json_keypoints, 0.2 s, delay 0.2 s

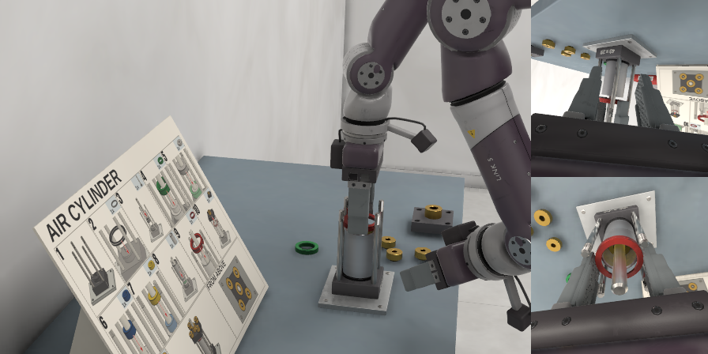R 483 -8 122, 0 0 -100, -15 99 0, 53. L 367 73 88, 66 -48 -57, 59 81 0, 42. Base. Camera 173 1162 633, 34 -87 -35, -93 -37 1
{"right": {"points": [483.2, -7.9, 242.0, 488.4, -44.3, 122.1, 477.3, 27.8, 121.9]}, "left": {"points": [288.1, 131.0, 156.7, 385.6, 97.8, 87.8, 349.3, 48.0, 88.0]}, "base": [0.0, 0.0, 0.000]}

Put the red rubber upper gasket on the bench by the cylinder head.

{"right": {"points": [478.3, -34.1, 316.2, 482.7, -65.7, 196.2, 473.0, -3.3, 196.1]}, "left": {"points": [287.6, 130.9, 156.9, 385.1, 97.7, 88.0, 348.8, 47.9, 88.2]}}
